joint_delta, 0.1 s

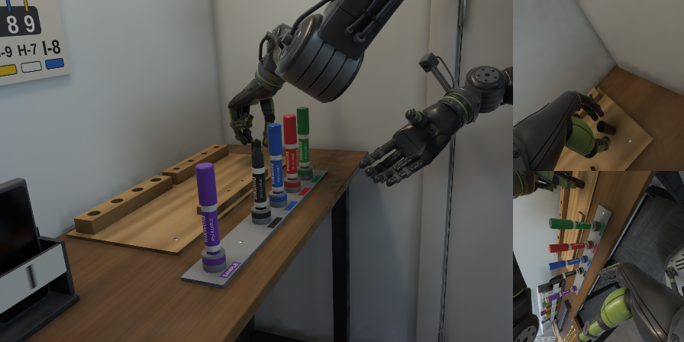R joints -22 11 -36 111 49 -38 77, 234 113 843, -6 100 8, 61 10 -79, 96, tips 15 -12 123, 21 106 124, 4 106 125, -13 107 122, -28 104 102. L joints 36 14 -49 78 6 -70 52, 566 90 798, 0 0 -100, -99 -11 0, 36, tips 15 -21 124, 24 -72 125, 6 -72 126, -10 -40 66, -21 -39 59. Torso joints 478. Camera -161 775 1045, 70 -65 -30, -70 -71 -6

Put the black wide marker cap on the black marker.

Rt500500500 L494499500490496516503501t500501500i500500500m500500500r500500499l500499499
